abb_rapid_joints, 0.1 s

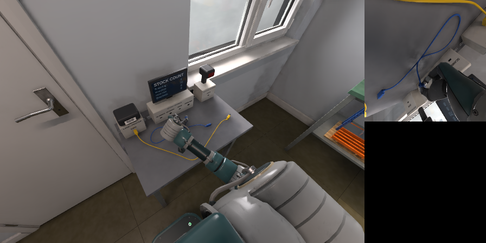R joints 6 24 -17 108 -19 -80 -54, 509 -318 73, 25 -91 -32, 66 40 -64, 0, tips 14 37 124, 16 54 125, 7 45 63, -10 43 56, -22 42 51. Torso joints 719. Base. Head -33 52. Camera 115 -44 673, 52 -33 -79, -55 -84 0
MoveAbsJ [5.6,23.6,-17.0,108.0,-18.8,-79.9,-53.9], vmax, fine, tool0;
g_MoveTo 0.0;
Set_thumb [14.0,36.7,123.9];
Set_index [16.4,54.0,125.5];
Set_middle [6.6,45.4,62.6];
Set_ring [-9.9,42.6,55.9];
Set_little [-22.1,41.6,50.7];
Set_torso [718.9];
Set_base [0.0,0.0,0.0];
Set_head [-33.0,51.9];

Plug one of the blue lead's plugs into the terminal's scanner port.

MoveAbsJ [8.4,23.5,-21.8,106.1,-18.7,-82.5,-59.8], vmax, fine, tool0;
g_MoveTo 0.2;
Set_thumb [19.7,63.7,111.8];
Set_index [21.3,27.7,112.3];
Set_middle [6.6,44.4,63.0];
Set_ring [-10.0,42.8,55.7];
Set_little [-21.5,41.8,51.4];
Set_base [0.1,0.0,0.0];
